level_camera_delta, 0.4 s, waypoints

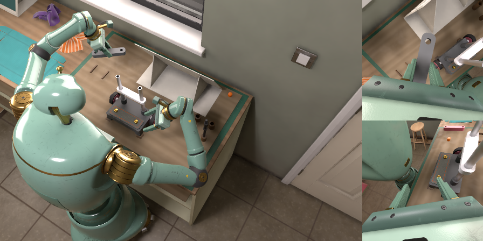R -145 1258 689, -76 65 2, 2 0 100, 70. L -332 1178 1019, 33 94 5, 13 1 -99, 31. Base. Camera 2248, 0 88 48, 100 0 0

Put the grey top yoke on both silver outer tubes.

R500500500 L561451373499553500469
